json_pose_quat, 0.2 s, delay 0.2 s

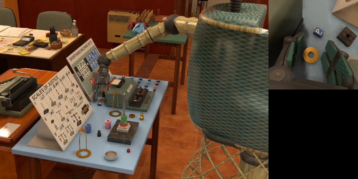R 798 -310 29, -21 57 -80, 94 35 0, 50. Base. Camera -141 1404 997, 35 -83 -42, -92 -40 3
{"arm": {"position": [0.798, -0.310, 0.029], "rotation": [0.262, -0.539, -0.780, -0.182], "gripper": 0.050}, "base": [0.000, 0.000, 0.000]}

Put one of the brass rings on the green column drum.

{"arm": {"position": [0.799, -0.310, 0.030], "gripper": 0.026}}
